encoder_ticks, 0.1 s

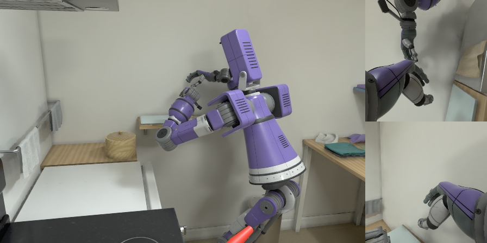R joints 97 52 -48 123 40 -60 84, 568 -94 412, 52 60 -61, 83 -19 52, 44, tips 15 17 124, 21 76 126, 4 76 125, -12 77 122. L joints 78 34 -41 134 29 -69 -1, 520 22 322, 80 -5 -59, -29 83 -47, 33, tips 14 -23 124, 21 -71 126, 4 -71 126, -12 -71 122. Torso joints 449. Base. Camera -721 1261 724, 68 -68 -29, -70 -71 2
3150,2634,1507,3443,2508,1362,3008,44,15,17,124,21,76,126,4,76,125,-12,77,122,2931,2433,1582,3567,2375,1268,2035,33,14,-23,124,21,-71,126,4,-71,126,-12,-71,122,449,0,0,2048

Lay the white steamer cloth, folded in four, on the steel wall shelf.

3162,2597,1507,3431,2487,1320,3045,45,15,17,124,21,76,126,4,77,125,-12,77,122,2907,2408,1616,3551,2328,1254,2107,34,15,-22,124,21,-71,126,4,-71,126,-12,-72,122,449,0,0,2048
